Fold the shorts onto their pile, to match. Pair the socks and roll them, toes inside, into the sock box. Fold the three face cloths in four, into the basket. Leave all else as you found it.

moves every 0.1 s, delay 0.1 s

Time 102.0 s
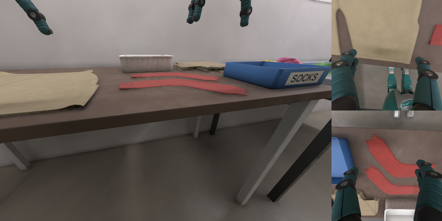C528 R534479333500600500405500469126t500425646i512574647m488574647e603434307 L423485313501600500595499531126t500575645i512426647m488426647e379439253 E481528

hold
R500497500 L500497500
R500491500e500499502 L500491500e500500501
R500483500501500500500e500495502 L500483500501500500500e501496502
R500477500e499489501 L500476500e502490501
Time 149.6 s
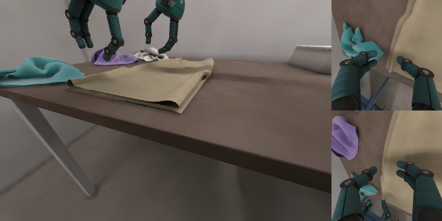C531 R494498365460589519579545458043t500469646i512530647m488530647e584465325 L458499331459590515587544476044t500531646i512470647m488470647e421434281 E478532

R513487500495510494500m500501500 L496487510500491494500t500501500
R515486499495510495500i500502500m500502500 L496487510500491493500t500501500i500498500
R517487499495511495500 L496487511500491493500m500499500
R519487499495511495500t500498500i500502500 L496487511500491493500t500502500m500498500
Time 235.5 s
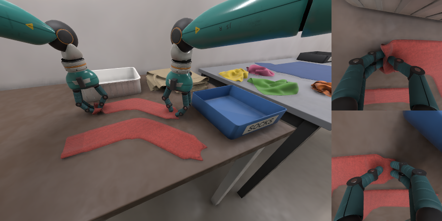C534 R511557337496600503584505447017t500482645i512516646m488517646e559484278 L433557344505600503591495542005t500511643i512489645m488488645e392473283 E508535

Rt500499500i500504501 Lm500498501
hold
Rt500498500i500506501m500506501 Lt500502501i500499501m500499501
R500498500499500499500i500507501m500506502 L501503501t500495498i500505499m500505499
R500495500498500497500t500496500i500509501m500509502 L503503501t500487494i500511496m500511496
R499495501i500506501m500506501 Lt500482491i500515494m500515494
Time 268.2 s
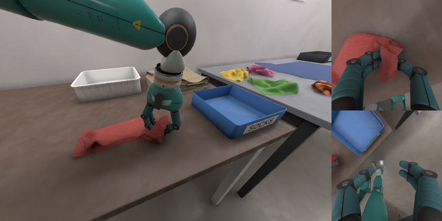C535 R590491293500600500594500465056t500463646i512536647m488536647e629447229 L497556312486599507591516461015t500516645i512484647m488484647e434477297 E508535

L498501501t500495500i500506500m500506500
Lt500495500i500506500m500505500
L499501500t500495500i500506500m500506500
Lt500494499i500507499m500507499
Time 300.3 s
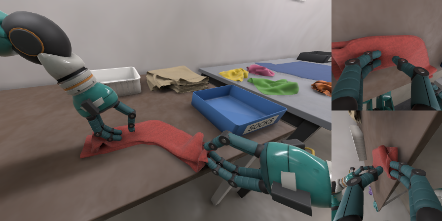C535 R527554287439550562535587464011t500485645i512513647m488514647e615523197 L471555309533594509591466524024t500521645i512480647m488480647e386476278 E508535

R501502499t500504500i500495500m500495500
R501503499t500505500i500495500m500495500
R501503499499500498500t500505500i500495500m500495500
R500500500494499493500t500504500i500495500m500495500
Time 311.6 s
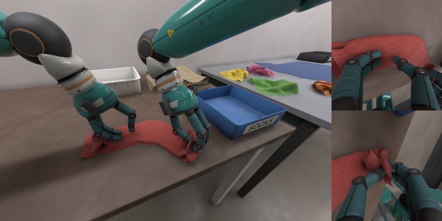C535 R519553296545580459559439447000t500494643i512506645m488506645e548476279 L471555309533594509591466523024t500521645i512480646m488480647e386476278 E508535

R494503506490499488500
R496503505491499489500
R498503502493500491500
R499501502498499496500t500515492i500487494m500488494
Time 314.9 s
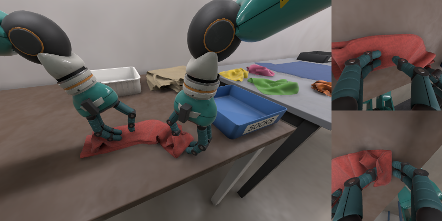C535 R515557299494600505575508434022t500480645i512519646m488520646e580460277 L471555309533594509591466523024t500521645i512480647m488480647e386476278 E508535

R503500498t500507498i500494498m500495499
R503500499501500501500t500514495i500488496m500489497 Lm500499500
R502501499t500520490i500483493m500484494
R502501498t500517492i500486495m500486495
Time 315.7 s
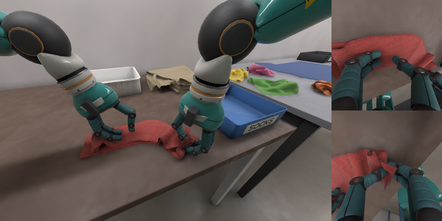C535 R516557298492599507575510435000t500494641i512508644m488509644e582459276 L471555309533594509591466523024t500521645i512480646m488480646e386476278 E508535

R503500498i500488495m500488495
Ri500487494 Li500498501
Rt500514493i500487494m500487495
R501499498500500499500
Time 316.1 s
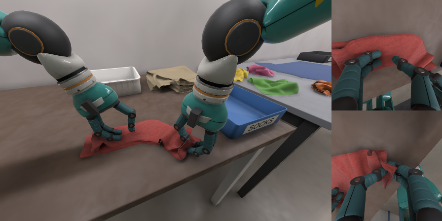C535 R517557297492599507575510435000t500494642i512507644m488508644e583459276 L471555309533594509591466523024t500521645i512480647m488480647e386476278 E508535

R503497497499500498500
R504496497498500498500t500515492i500486494 Li500499501
R504496497498500498500m500487494
R504496497498500498500
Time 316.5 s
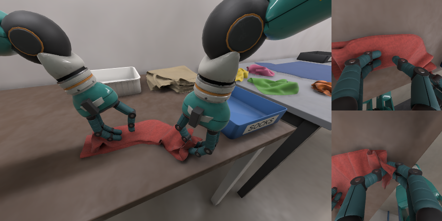C535 R519555296494600505575508434000t500494642i512507645m488508645e583458275 L471555309533594509591466523024t500521645i512480647m488480647e386476278 E508535

R504495497498500498500
R504495497498500497500t500516492
R504496496498500497500
R504497496498500498500
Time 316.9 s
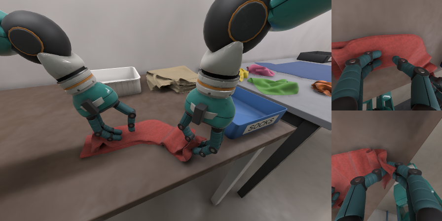C535 R520553294498600502575503434000t500494642i512507645m488508645e583456275 L471555309533594509591466523024t500521645i512480647m488480647e386476278 E508535

R504497497498500498500i500486493 Li500498500
R503497499m500486494
Rt500516491i500485493
R500500500
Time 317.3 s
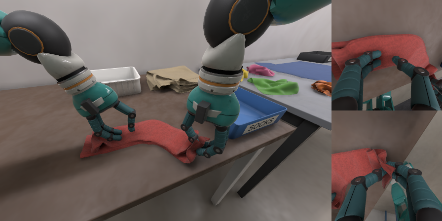C535 R522552293500600500575500434000t500494643i512507645m488508645e584455275 L471555309533594509591466523024t500521645i512480647m488480647e386476278 E508535

Lm500498500
hold
Li500499500
R499500501498500497500
R498499502495500493500
R497498503492500491500
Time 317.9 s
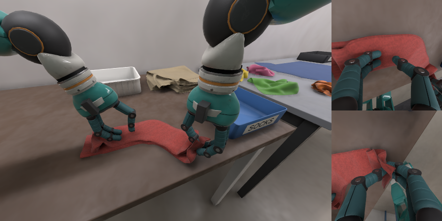C535 R522552293503600498575496434000t500494643i512506645m488507645e580455276 L471555309533594509591466523024t500521645i512480646m488480646e386476278 E508535

R496497504491500490500 Lm500499501
R496497505491500489500
R495498505491500489500 Li500499501
R494499505491500489500
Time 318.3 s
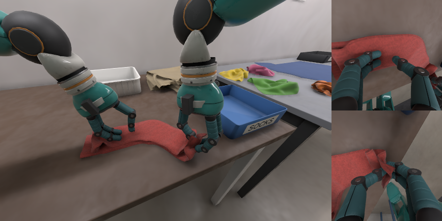C535 R520551295518597484573476436000t500494643i512506645m488507645e569458279 L471555309533594509591466523024t500521645i512480646m488480647e386476278 E508535

R494500506492499490500
R494502506492499491500
R493503506492499491500
R492503507493499490500
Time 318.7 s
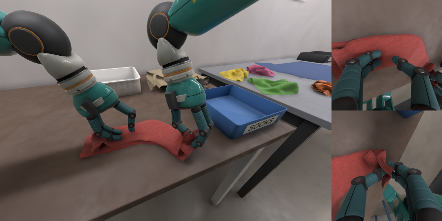C535 R518551297531591472569458441000t500494643i512506645m488507645e555463281 L471555309533594509591466523024t500521645i512480647m488480647e386476278 E508535

R492503507493499490500
R493504507493500491500
R493504506493500491500
R495503505493499491500
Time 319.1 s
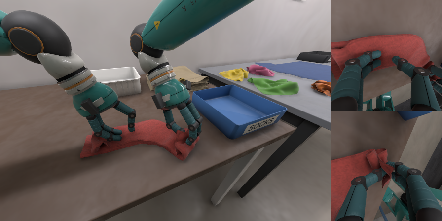C535 R515552300543582462562442447000t500494643i512506645m488507645e539472278 L471555309533594509591466523024t500521645i512480647m488480647e386476278 E508535

R496503504493499491500 Lm500499500
R497502503494499493500t500515492i500486494m500487494
R498499501498500497500t500507496i500493497m500494497
R500497501502500501500t500496501i500504500m500503500
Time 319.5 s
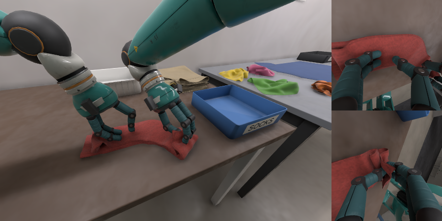C535 R513552300552572455556431453000t500494643i512506645m488507645e526481273 L471555309533594509591466523024t500521645i512480647m488480646e386476278 E508535

R500497502503500503500t500490502i500509501m500508501 Li500498500
R498497502503500503500t500488503i500511502m500510502
R496497503503500504500
R494497505504500505500t500494501i500506501m500506501
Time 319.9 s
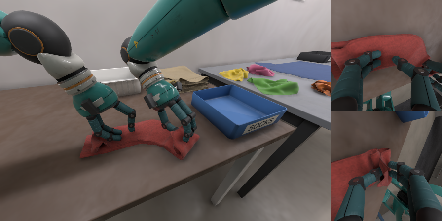C535 R513551301550576458558435451013t500485645i512514646m488515646e531476275 L471555309533594509591466523024t500521645i512480646m488480646e386476278 E508535

R493497506505500506500i500503500m500503500
R493497506505500506500t500497500i500503500m500503500
R494497506504500505500
R495496505505500506500t500497500i500503500m500502500
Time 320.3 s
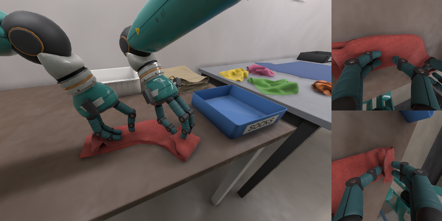C535 R510550304543583464563444447022t500480645i512519647m488519647e534472277 L471555309533594509591466523024t500521645i512480646m488480646e386476278 E508535

R498495501507500509500t500498500
R502493498508500511500t500498500i500502500m500502500
R503492497509500512500 Li500498501
R503493497509500512500t500498500i500502500m500502500e536475503
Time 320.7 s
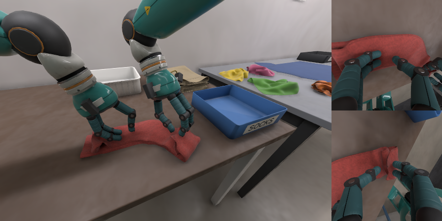C535 R509548304532591474570459442026t500478645i512521647m488521647e548463280 L471555309533594509591466523024t500521645i512480646m488480646e386476278 E508535

R503493497509500512500
R503493497509500512500t500498500i500502500m500502500 Li500499501m500499501
R503494497509500512500
R503493498509500512500t500498500i500502500m500503500
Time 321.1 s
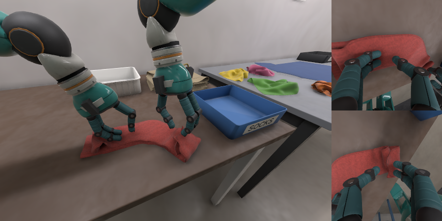C535 R510545303515598488576480438030t500476646i512523647m488523647e563454280 L471555309533594509591466523024t500521645i512480647m488480647e386476278 E508535

R503493497509500511500
R502495497507500509500
R501497499504500506500
hold
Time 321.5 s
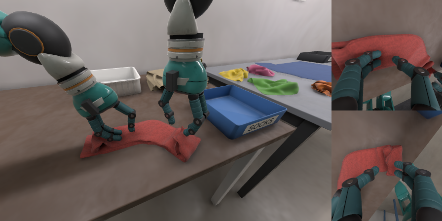C535 R511543303501600500577499436034t500474646i512525647m488525647e573451278 L471555309533594509591466523024t500521645i512480647m488480647e386476278 E508535

hold
R500501500
Lm500498500
R501500500t500499500i500501500 Lt500501500i500497500m500497500
R505495500 L500497500500503501500
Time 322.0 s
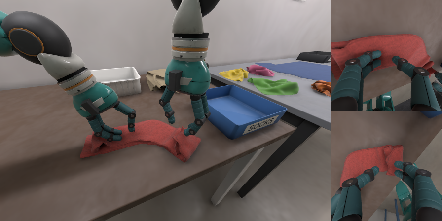C535 R511543303500600500577500436034t500474646i512525647m488525647e573451278 L471555309533594509591466524024t500521645i512480647m488480647e386476278 E508535

R510488500t500498500i500502500m500502500 L500492500500507504500t500502500i500496500m500496500
R518479500 L501485501501510505500
R526473499t500498500i500502500 L501480501501511505500t500502500
R530470499m500502500 L501481500501510505500m500500499
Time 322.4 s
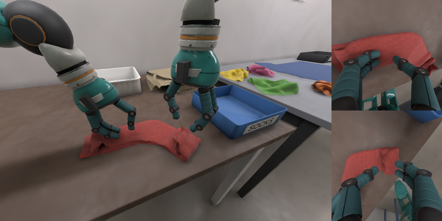C535 R517536303500600500577500436037t500472646i512526647m488527647e581445274 L471550309529596506595471513029t500523645i512477647m488477647e388472280 E508535

R531471498t500498500i500502500 L501485500501510506500t500502500m500500499
R531474498500498499500 L503492500501510506500m500500501
R532476498500496499500t500498500i500502500m500502500e526483482 L506497500501510505500m500499501
R534477497500495500500e527485480 L511500498501510505500t500501500e516497512
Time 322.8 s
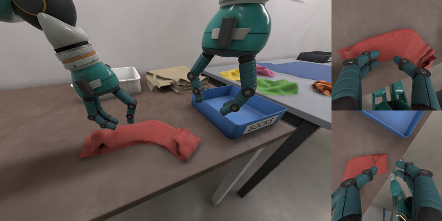C535 R530524302500600500578500438041t500470646i512528647m488528647e593437267 L472545309521598504598479498031t500525645i512476647m488476647e391469283 E508535

R537477496500495500500i500502500e529488477 L516500497501510505500t500501500i500499500m500499500
R539476495499495500500t500499500m500502500e529490475 L522499496501511506500
R541476495499495499500t500498500i500502500e529490472 L526499495501511505500t500501500
R543477495500495499500e529492470 L529500494501510505500i500499500
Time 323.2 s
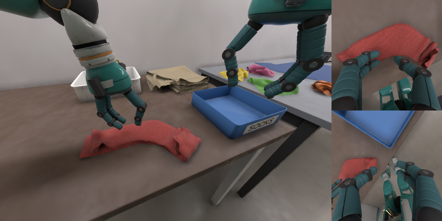C535 R546514299500600500583500444044t500469646i512530647m488530647e606433256 L480545307514599503597487482033t500525645i512476647m488475647e402469289 E508535

R543477495500495500500t500498500m500502500e527493469 L531501493502510505500t500501500i500499500m500499500
R543478494500495500500i500502500 L534501493502510506500t500501500
R542479494500495499500t500498500 L535499494501510505500t500502500i500499500m500498500
R540480495500495499500i500502500m500502500 L534499493501510505500i500499500
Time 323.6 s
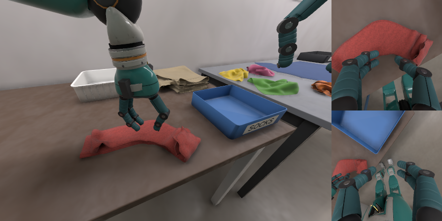C535 R565504297500600501587501450047t500467646i512532647m488532647e617430241 L494545304507600504594495467035t500526645i512475647m488475647e419470295 E508535

R538481495500496500500t500498500 L533500493501510505500i500498500
R535483495500496500500i500502500 L531500494501510505500
R532485496499495499500t500498500m500502500 L529500494501510505500t500501500m500499500
R527487497499495499500i500502500 L525500495502510505500
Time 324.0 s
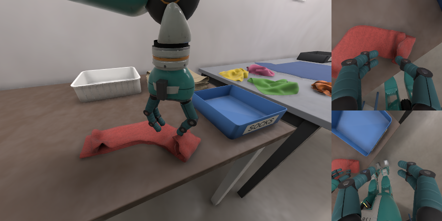C535 R581496294500600500590500456051t500465646i512533647m488533647e623431231 L507545301499600504588502453038t500528645i512473647m488473647e436470298 E508535

R522489497500495500500t500498500i500502500m500502500 L521500496502510505500t500501500i500499500
R516493497500495500500 L516500497501511505500t500501500
R511496498500495500500 L510501498501510505500
Rt500499500 L505505499501507503500
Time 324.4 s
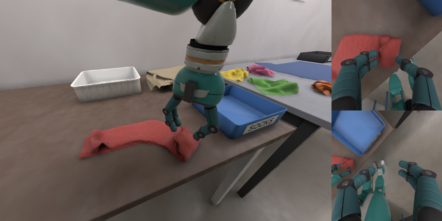C535 R589492293500600500593500464054t500464646i512535647m488535647e625431226 L515545299492599507579510440039t500529645i512472647m488473647e447470297 E508535

R501499500 L502510500
L500513499
L499514500
L500514500
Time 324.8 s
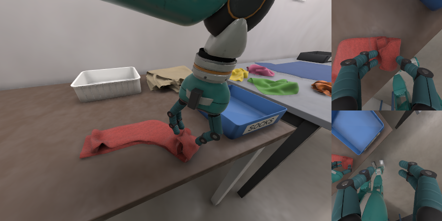C535 R590491293500600500594500465055t500463645i512535647m488535647e625431226 L516549299491599508577512437040t500529645i512472647m488473647e449472297 E508535

L500514500
L500514500
L500513500
L500509500
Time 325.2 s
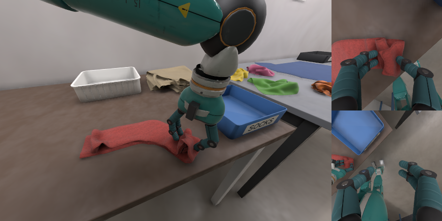C535 R590491293500600500594500465055t500463645i512535647m488535647e625431226 L516555299491599508577512437040t500529645i512472647m488473647e449476296 E508535

L500504500
L499504500500500501500
Lt500502501
hold
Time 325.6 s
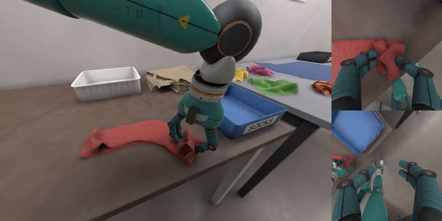C534 R590491293500600500594500465055t500463645i512535647m488535647e625431226 L516556299491599508577511437038t500528645i512472647m488472647e450476296 E508535

Li500501500
L498503501498500499500
L497503502496500496500t500501502i500502500m500502500
L497503502495499494500t500499500i500503499m500503499
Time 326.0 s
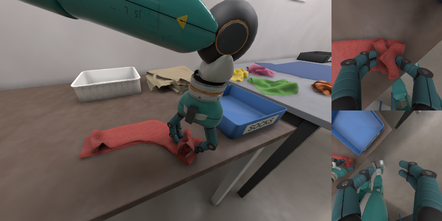C535 R590491293500600500594500465055t500463645i512535647m488535647e625431226 L516556299495600504577507436038t500528645i512473647m488473647e447477297 E508535

L497502501495499494500t500499501
L497502501496500495500t500496499i500503499m500503499
L497501502t500490498i500507499m500507499
L497501502499500498500t500495500i500504501m500504501
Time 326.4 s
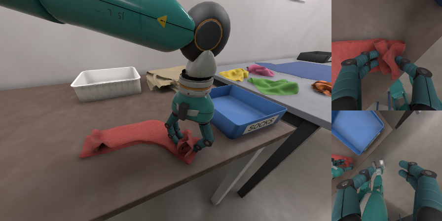C535 R590491293500600500594500465055t500463645i512535647m488535647e625431226 L515556300501600499577498437031t500524645i512477646m488477646e442478297 E508535

L498501501498500498500t500495499i500502500m500502500
L498501501498500498500t500501501i500499501m500499501
L497502502t500498500i500501500m500501500
L497501502499500498500t500492498i500506499m500506499
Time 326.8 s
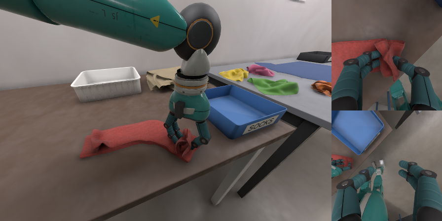C535 R590491293500600500594500465055t500463645i512535647m488535647e625431226 L514556300504600497577495437025t500521645i512480646m488480646e440479297 E508535

L497501502498500498500t500496501i500503501m500503501
L497501502498500498500t500497501i500502501m500503501
L497501502t500498501i500502501m500502501
L497501502499500499500t500495500i500503501m500503501
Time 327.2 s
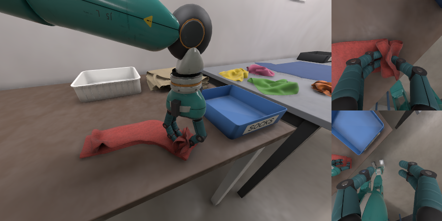C535 R590491293500600500594500465055t500463645i512535647m488535647e625431226 L513556301506600495577492437016t500517646i512484646m488485646e437479297 E508535

L497502502t500495500i500503501m500503501
L497502502t500495500i500503501m500504501
L497502502t500494500i500504501m500504501
Lt500493499i500504500m500505500
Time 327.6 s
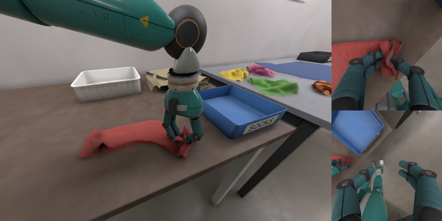C535 R590491293500600500594500465055t500463645i512535647m488535647e625431226 L513556302507600495577491437008t500514647i512488647m488489647e436479297 E508535

L498502501t500498499i500505500m500505500
L498501500497499497500i500506500m500506500
L498499500494499493500m500506500
L499495500493499491500i500506499m500507499
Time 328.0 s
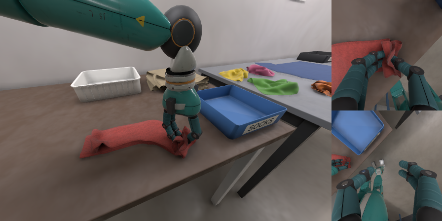C535 R590491293500600500594500465055t500463645i512535647m488535647e625431226 L512555302512599491577485438007t500516647i512491648m488492648e433480296 E508535

L500492500493500491500i500507499m500508499
L500490501493500491500i500507499
L500490501493499491500i500507499
L499492500492499491500t500489496i500507497m500508496
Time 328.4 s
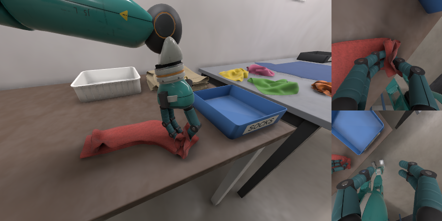C535 R590491293500600500594500465055t500463645i512535647m488535647e625431226 L512552302525595481574469441005t500517647i512494648m488495648e426482295 E508535

L499495500492499490500t500481492i500512494m500513493
L498498501492499489500t500473487i500518490m500519490
L497500502491499488500t500471485i500519489m500520489
L495501504489499486500
